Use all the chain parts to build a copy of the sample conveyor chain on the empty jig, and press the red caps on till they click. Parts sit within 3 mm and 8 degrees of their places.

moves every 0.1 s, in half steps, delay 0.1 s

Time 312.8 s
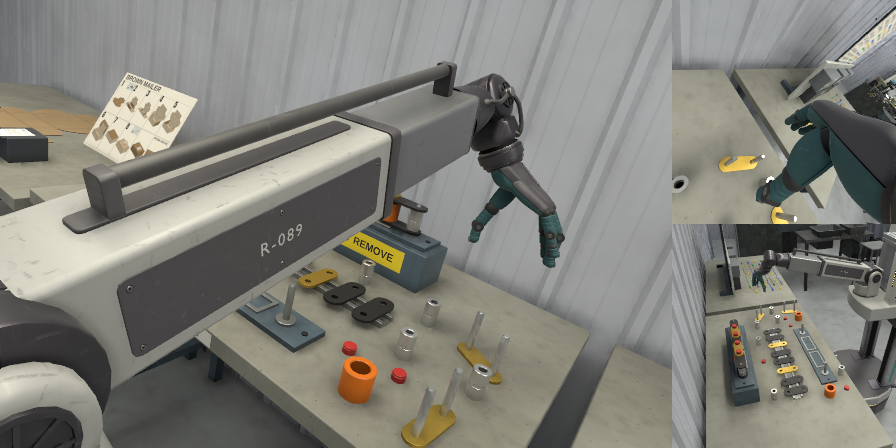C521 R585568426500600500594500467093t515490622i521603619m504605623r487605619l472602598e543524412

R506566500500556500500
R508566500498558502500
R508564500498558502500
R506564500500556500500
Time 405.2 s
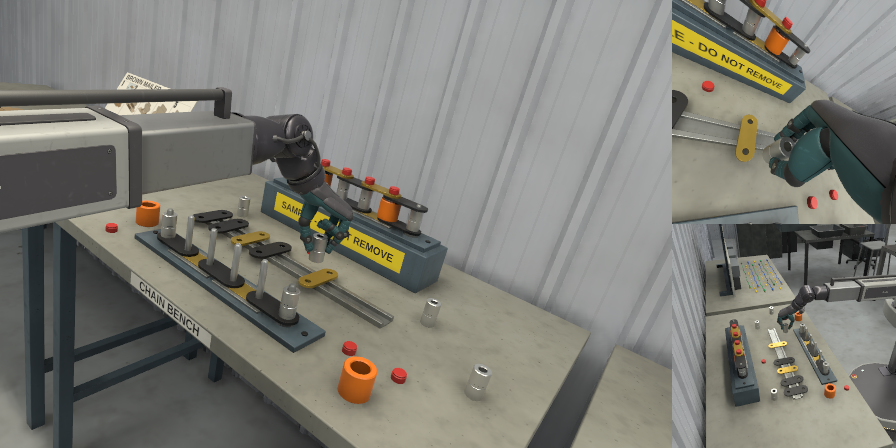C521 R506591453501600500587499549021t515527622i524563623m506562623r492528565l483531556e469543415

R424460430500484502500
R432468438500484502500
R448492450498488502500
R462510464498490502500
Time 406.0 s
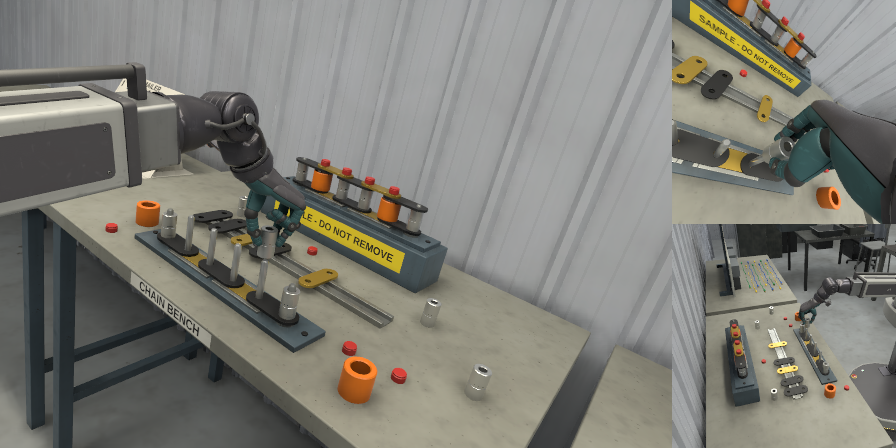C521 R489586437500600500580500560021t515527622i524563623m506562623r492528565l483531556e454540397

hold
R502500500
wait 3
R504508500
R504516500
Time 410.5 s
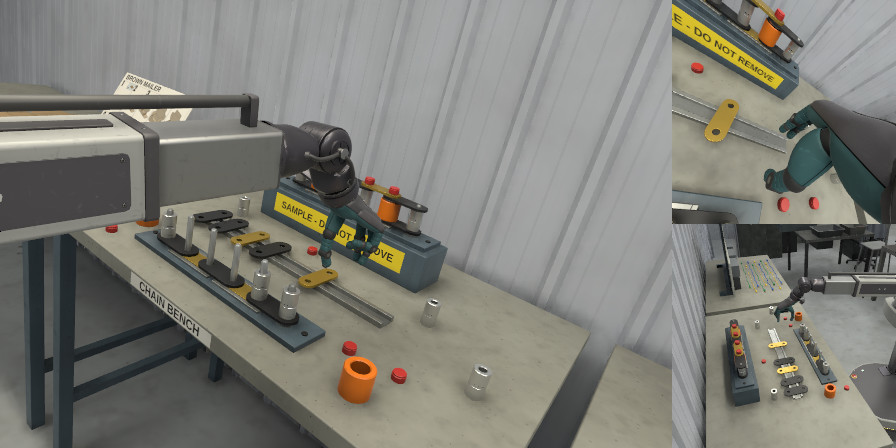C521 R528593444499600499580501560059t515510622i523585623m506584623r491531578l482532570e491545407

R612524520502500498500
R610524520
R608524520
R602522518
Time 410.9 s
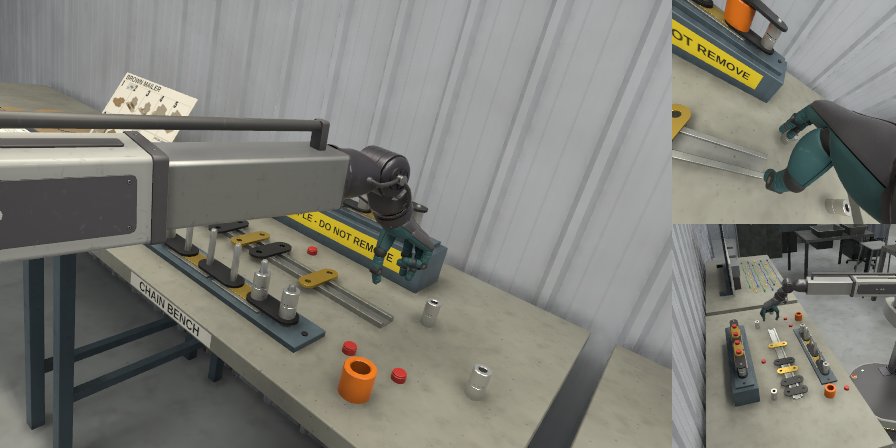C521 R552598449499600500580501560059t515510622i523585623m506584623r491531578l482532570e513549413

R590520516
R578518514
R562516512
R536508506
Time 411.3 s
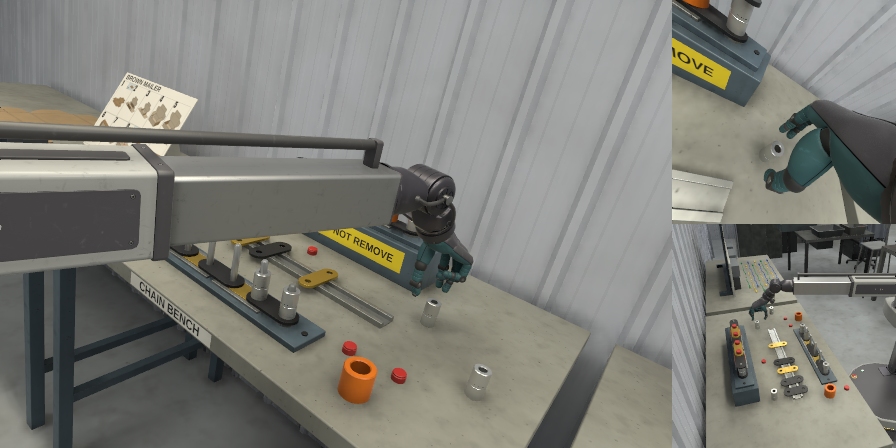C521 R569601452499600500580501560059t515510622i523585623m506584623r491531578l482532570e530552417

R512502502
hold
hold
hold
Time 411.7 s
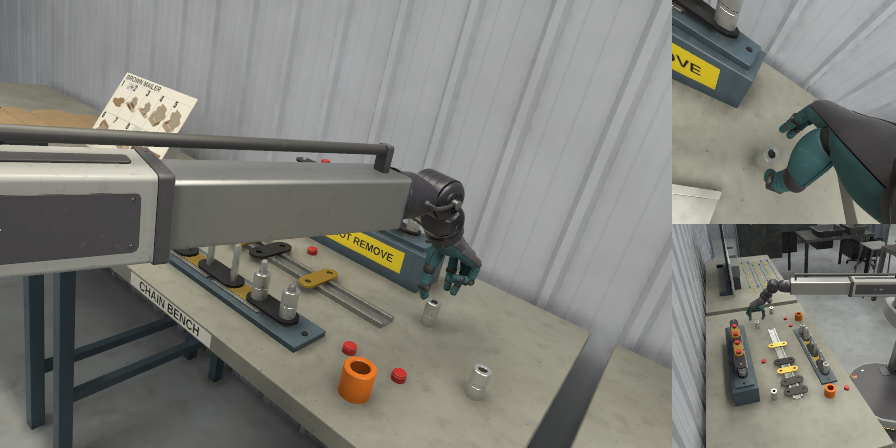C521 R570602452500600500580500560059t515510622i523585623m506584623r491531578l482532570e531552417

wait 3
R500524500t500504500m500496500
R500548500t500507500i500497500m500493500
R500554500t500510500i500493500m500490500
R500546500t500510500i500492500m500489500
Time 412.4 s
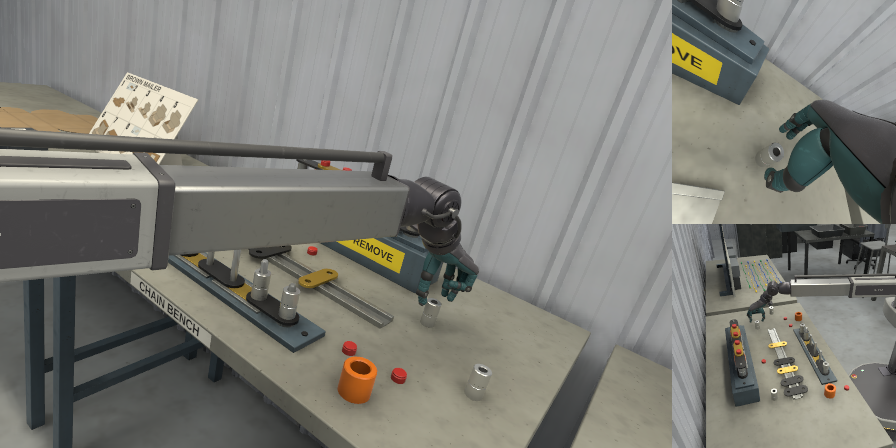C521 R570608452500600500580500560052t515515622i523583623m506580623r491531578l482532570e531559417

R500526500i500493500m500489500
Ri500495500m500489500
Rt500503500i500495500m500494500
Rt500504500i500493500m500494500
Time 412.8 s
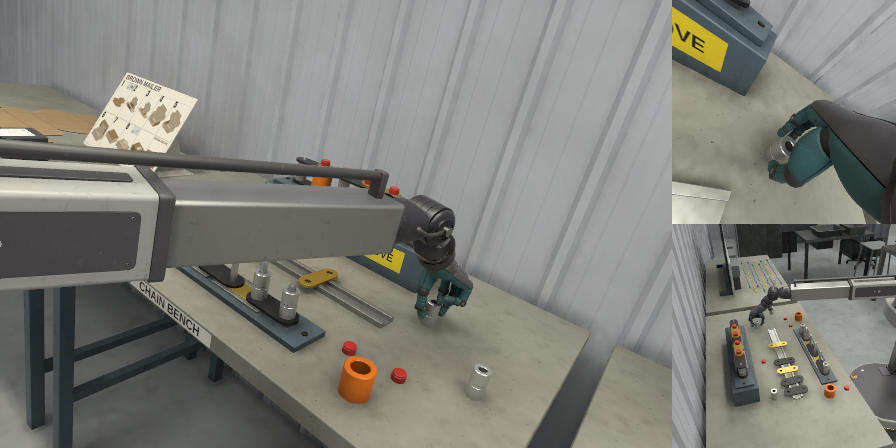C521 R570613452500600500580500560033t515523622i523575623m506566623r491531578l482532570e531562417

Rt500507500i500491500m500499500
R500500498t500505499i500490499
Rt500502499i500495499m500496499
Rt501508497i500495499m500492497r500500498l501500499
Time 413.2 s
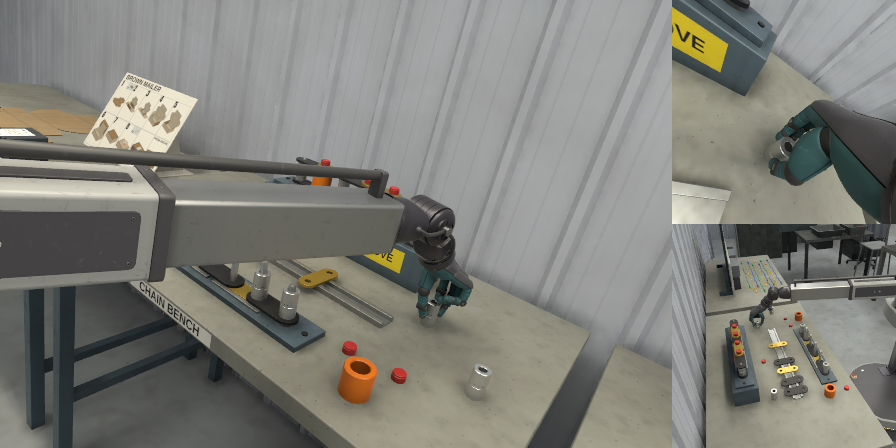C521 R570613452500600500580500560024t515527622i523565623m506566624r491531578l482532570e530562417

Rt501514495i499493498m500489495r501499496l501499496
Rt501515495m499490496l502499496
Rr500499496l502499496
Rr500499496l502500496
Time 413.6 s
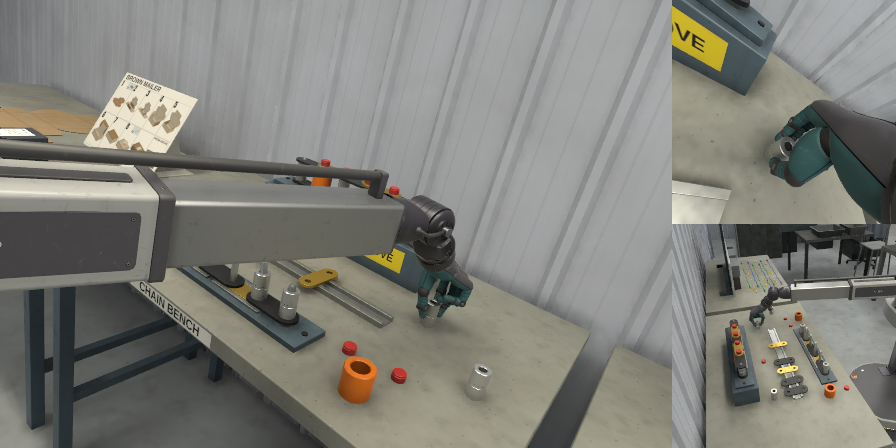C521 R570613452500600500580500560021t515527622i523564622m506563623r492530575l483531566e530562417

Rm500491497r500499496l501499496
Rt501514496r500499496l501499496
Rr500499496l500499496
R500498500
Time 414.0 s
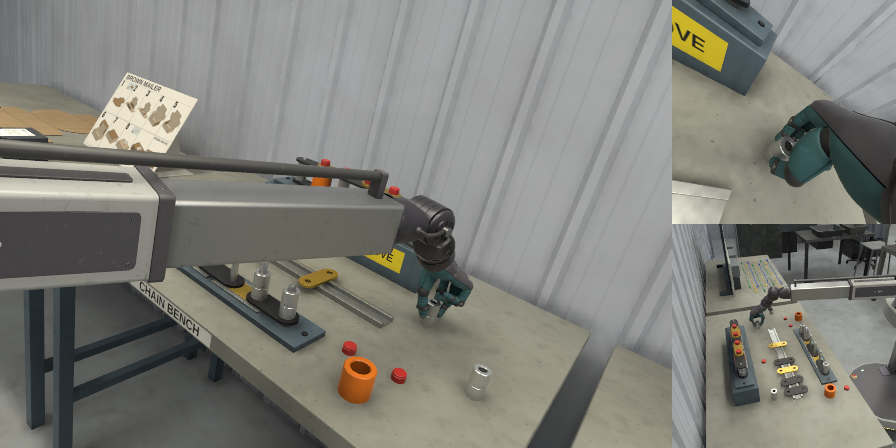C521 R570613452500600500580500560021t515527622i523564622m506563623r492529571l484530561e530562417

Rr500499496l500500498
Rr500499496l500501498
hold
Rt500514496r500500497
R490490500
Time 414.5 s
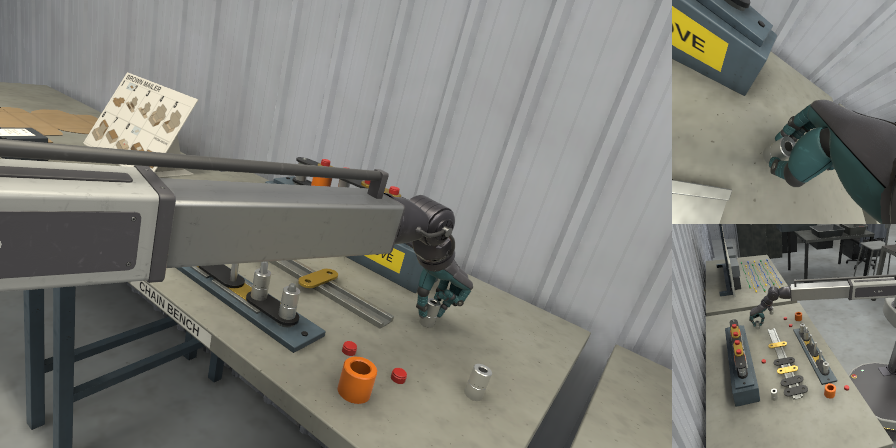C521 R570613452500600500580500560021t515527622i523564622m506563623r492528566l483531557e530562417

R468470500
R440458498r500501498
R414458494t501515495i499494499m500490496
R396460494t501518494i499493498m500489495r500501498
